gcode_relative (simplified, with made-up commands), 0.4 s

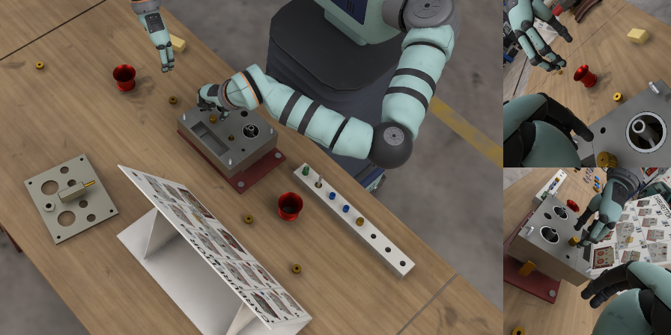R 476 -173 966, -1 1 -100, 36 93 0, 54, tips 13 6 105, 18 73 105, 3 72 105. L 475 0 932, 0 0 -100, -28 96 0, 20, tips 13 -16 105, 13 -62 105, 5 -36 62. Base. Camera 1048 630 2143, -38 -33 -86, -73 68 6

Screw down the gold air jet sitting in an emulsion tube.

T1 G91 G1 X0.0 Y0.0 Z0.0 A0.0 B0.0 C0.0 S54.4
T2 G91 G1 X0.2 Y0.1 Z1.4 A-0.3 B-0.2 C11.5 S20.8
